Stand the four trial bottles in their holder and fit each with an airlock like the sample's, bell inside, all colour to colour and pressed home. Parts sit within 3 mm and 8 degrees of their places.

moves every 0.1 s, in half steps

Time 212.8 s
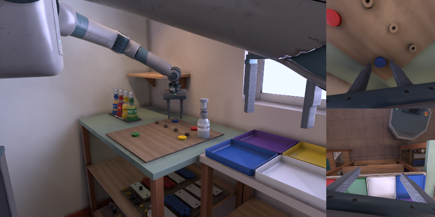C513 R559535361500600500457500590128e533495285 L514588549501598520400500506058e440477532

L497530499
hold
hold
hold
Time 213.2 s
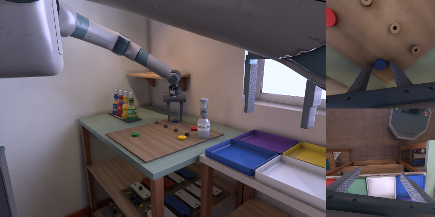C513 R559535361500600500457500590128e533495285 L514591549501598520400500506058e440479532

L497498499500500500477
hold
L499498498
hold
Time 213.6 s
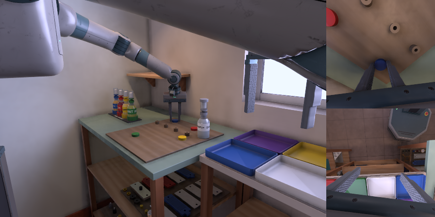C513 R559535361500600500457500590128e533495285 L514591549501598520400500506038e440479531

hold
hold
L480476493
L459454488
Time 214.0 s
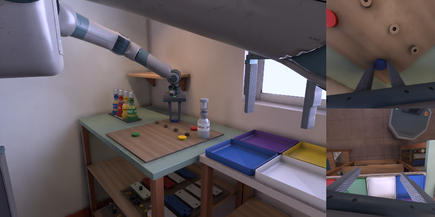C513 R559535361500600500457500590128e533495285 L513589549501598520400500506038e440479532

L432440485
L412440480
L392442473e407452542
L380442468
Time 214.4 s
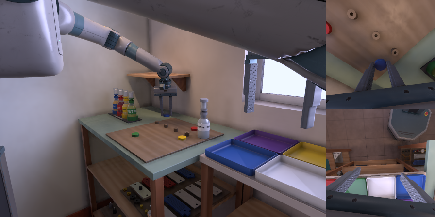C513 R559535361500600500457500590128e533495285 L498580545502598520400500506038e427471539

L370444462
L364448460
L361450462
L359452468e370472516
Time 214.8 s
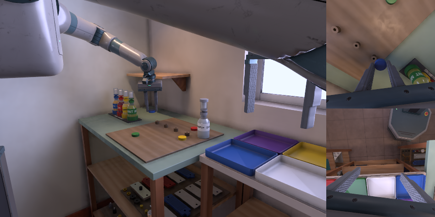C513 R559535361500600500457500590128e533495285 L477572540502598520400501506038e406465544

L357450480e363476509
L355448493e352476501
L356444508
L363442520
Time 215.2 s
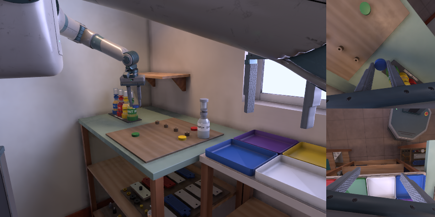C513 R559535361500600500457500590128e533495285 L454563539502598520400501506038e382461545

L373440540
L383440557
L394442576
L404444591
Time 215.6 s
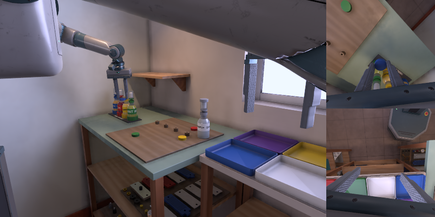C513 R559535361500600500457500590128e533495285 L436554549502598520400501507038e357461540

L414446606
L423448617
L436448624
L445450628
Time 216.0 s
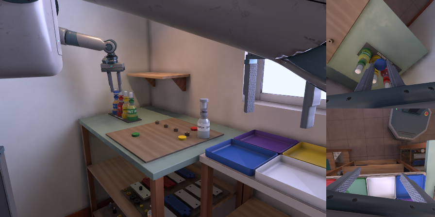C513 R559535361500600500457500590128e533495285 L424546568501598519400500506038e344461534

L454450632
L460450636
L466454637
L467460636
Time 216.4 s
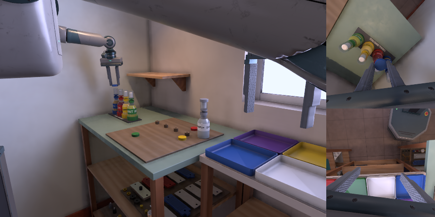C513 R559535361500600500457500590128e533495285 L418539587502598519400500506038e344460534

L470476637
L473494633
L481522606
L487542573
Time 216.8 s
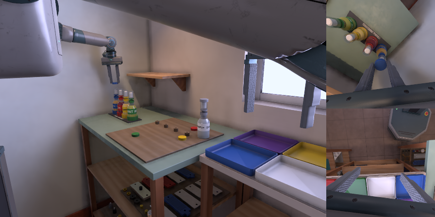C513 R559535361500600500457500590128e533495285 L414539610502598518400500506038e352459538

L493538538
L497522515
hold
hold
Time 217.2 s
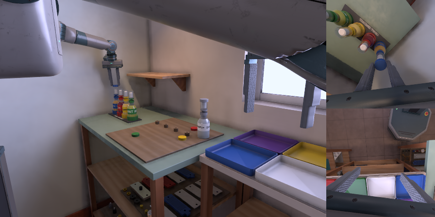C513 R559535361500600500457500590128e533495285 L413543614501598519400500506038e356460539

hold
hold
hold
hold
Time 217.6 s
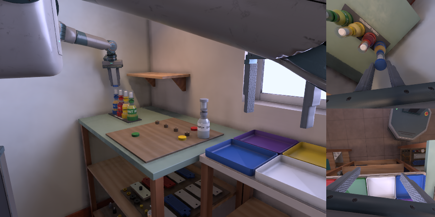C513 R559535361500600500457500590128e533495285 L413543614501598520400500506038e356460539

L502498495
hold
hold
hold
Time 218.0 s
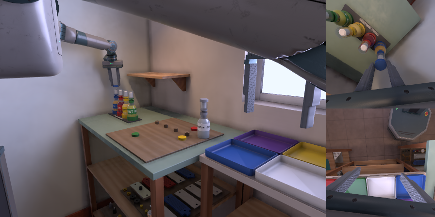C513 R559535361500600500457500590128e533495285 L414543614501598520400500506038e356460539

hold
L497500495
L494502494
L494506494
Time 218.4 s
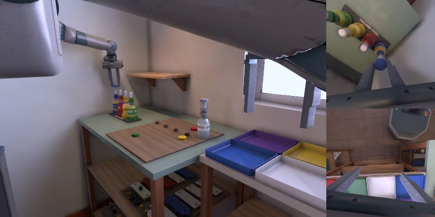C513 R559535361500600500457500590128e533495285 L413544613501598520400500506038e356460539

L495506496
hold
hold
L498498496
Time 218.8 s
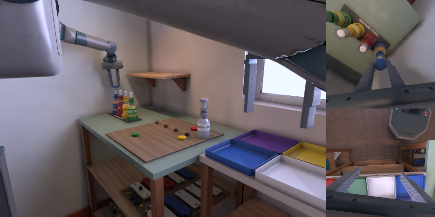C513 R559535361500600500457500590128e533495285 L413545613501598520400500506038e355460539

L498498496
hold
hold
hold
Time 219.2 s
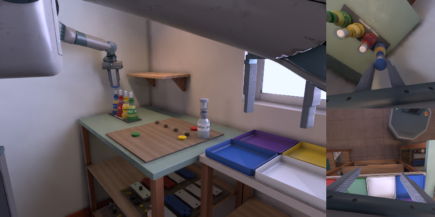C513 R559535361500600500457500590128e533495285 L413545613501598520400500506038e355460539

hold
L499496498
L499500498
L499504498
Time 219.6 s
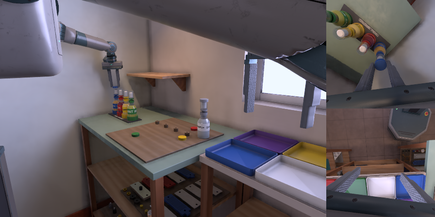C513 R559535361500600500457500590128e533495285 L413545613501598520400500506038e355460539

hold
hold
hold
L500498496
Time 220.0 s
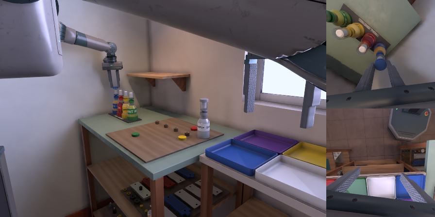C513 R559535361500600500457500590128e533495285 L413546613501598520400500506038e356460539

hold
hold
L498502496
L498506496
